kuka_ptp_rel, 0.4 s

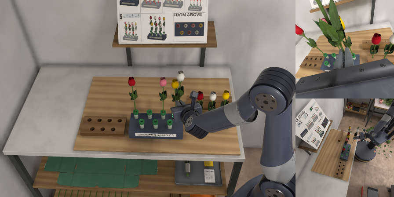R joints -15 22 117 69 -41 -42, 537 -14 1063, 81 -42 -42, -46 -89 0, 4. Torso joints 529. Base. Camera -80 624 2014, 55 -42 -72, -65 -76 -5

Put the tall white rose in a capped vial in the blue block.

PTP_REL {A1 -6.33, A2 8.76, A3 -14.97, A4 17.52, A5 -7.44, A6 -11.32}
GRIP(0.1)
